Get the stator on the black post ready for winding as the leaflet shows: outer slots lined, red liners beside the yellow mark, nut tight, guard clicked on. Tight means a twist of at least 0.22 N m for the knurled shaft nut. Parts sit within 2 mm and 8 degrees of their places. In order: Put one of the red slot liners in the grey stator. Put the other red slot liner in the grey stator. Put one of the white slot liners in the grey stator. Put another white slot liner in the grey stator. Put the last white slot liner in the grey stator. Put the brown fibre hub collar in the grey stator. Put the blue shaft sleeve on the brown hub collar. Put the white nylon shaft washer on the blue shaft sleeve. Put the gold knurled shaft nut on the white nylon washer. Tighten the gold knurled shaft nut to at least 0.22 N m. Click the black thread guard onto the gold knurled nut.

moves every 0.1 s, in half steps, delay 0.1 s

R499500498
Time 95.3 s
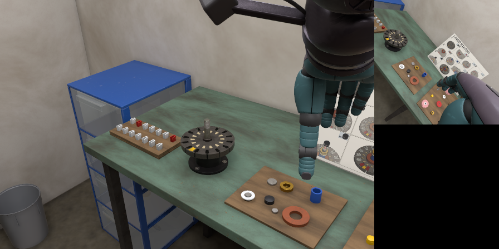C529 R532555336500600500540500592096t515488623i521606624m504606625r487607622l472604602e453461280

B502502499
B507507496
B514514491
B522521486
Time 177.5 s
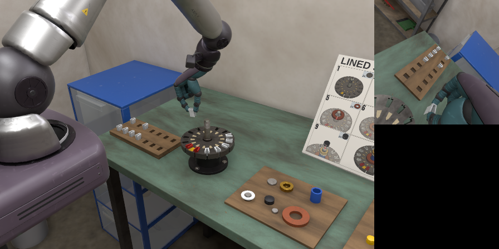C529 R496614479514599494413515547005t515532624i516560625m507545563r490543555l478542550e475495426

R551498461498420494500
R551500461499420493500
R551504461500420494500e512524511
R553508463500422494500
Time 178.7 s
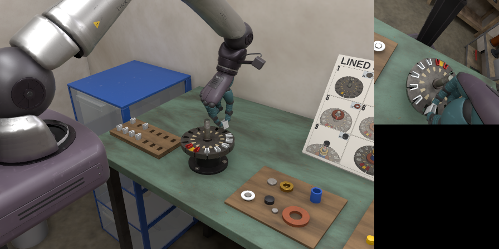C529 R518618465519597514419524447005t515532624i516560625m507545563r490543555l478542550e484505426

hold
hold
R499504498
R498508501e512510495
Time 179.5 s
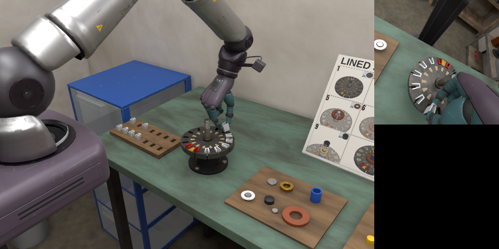C529 R518620465520597514419524447005t517533624i516560625m507545563r490543555l478542550e487506424

R491502492498498504500t501514496
R495500494495498510500
R500502500487500516500
R505504503483500523500
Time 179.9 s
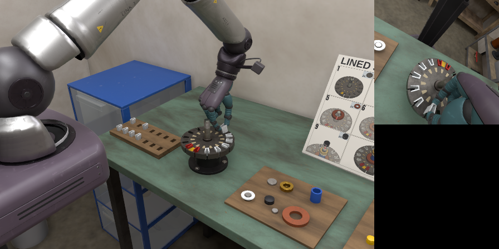C529 R517621464518597514419523446005t517533624i516560625m507545563r490543555l478542550e487506423

R510506505481500527500
R510510505482500526500
R508510503486500520500
R506512500490500513500
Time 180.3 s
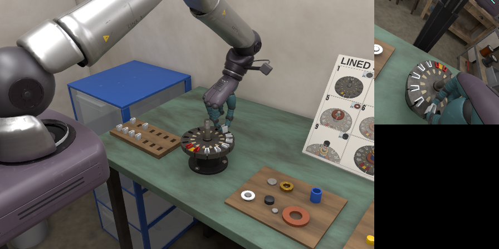C529 R518622465505600504417506444005t516532624i516560625m507545563r490543555l478542550e491517427

hold
R502504499498500504500
hold
hold
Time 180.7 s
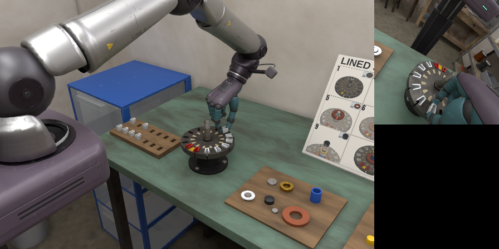C529 R518623465499600500417499444005t516532624i516560625m507545563r490543555l478542550e493524428

hold
hold
R500500497500502500500t501507498i501493498
Rt500499500i500499500
Rt500498500i500502500
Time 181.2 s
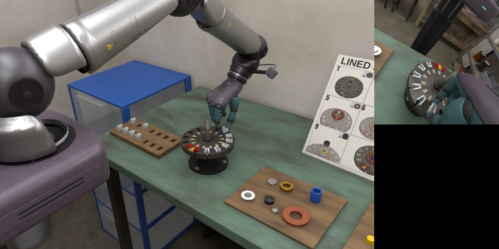C529 R518623465498600499417498445006t516532624i516560625m507545563r490543555l478542550e493524428

R499496498500502500500t500496500i500504500
R493484504500508500500t500493500i500507500m500500502r500499502l500499501
R484472509500516500500i499507500m500500504r500496504l501498505
R470470518500534500500t499497500i499504500m500499504r500499505l500499504
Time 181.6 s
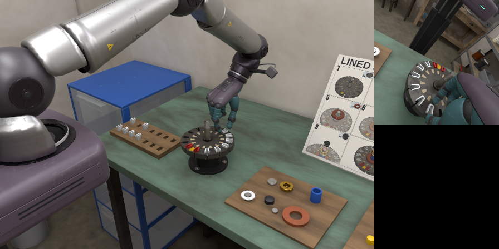C529 R518623466498600499415498447014t516527624i516566626m507545564r490543556l478541551e493524428

R457478526500552500500m500498508r500499503l501498504
R446488533500568500500m500498505r500500506l500499504
R443492535500574500500m500499504l501499504
R442494537500578500500m500500502l500500504
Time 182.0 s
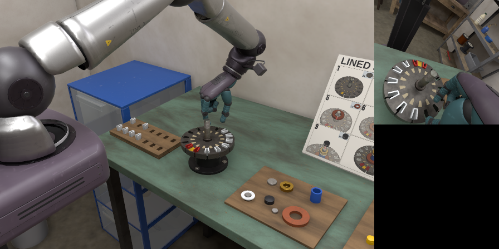C529 R511619470498600500404498473016t515525624i515569626m507543571r490540563l478539557e492519426

R443496535502578499500r500500502e492454481
R444498533502580499500m499501502e487450479
R444500530502578499500e485448479
R443500525500578500500m500501502e485448476
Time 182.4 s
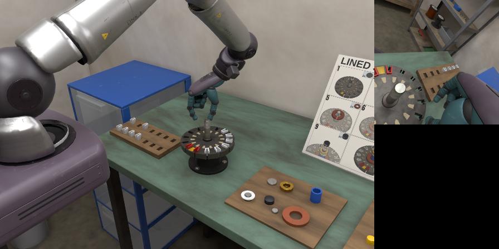C529 R503619476499600500401499510016t515525624i515569626m507543573r490540566l478539560e491511423

R443500523500578500500e482448476
R442500521500578500500e480450477
R439502521502578499500e479452479
R439502521502578499500e482456479
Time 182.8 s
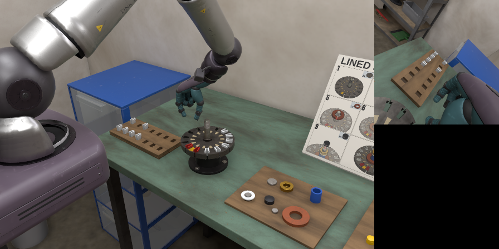C529 R493619481499600500417499556016t515525624i515569626m507544574r490540566l478539560e488503419

R438502519502578499500e485462479
R438504516501578502500e492470475
R436506515500578500500e507484468
R441508511500574500500e535508454
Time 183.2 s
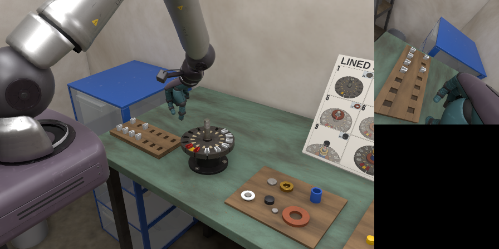C529 R483620485499600501449499586016t515525624i515569626m507544574r490540566l478539560e485496416

R444510508499568498500e579548430
R444512503497566500500e618602410
R443510504497570500500e623636416
R443506510500574500500e596646452
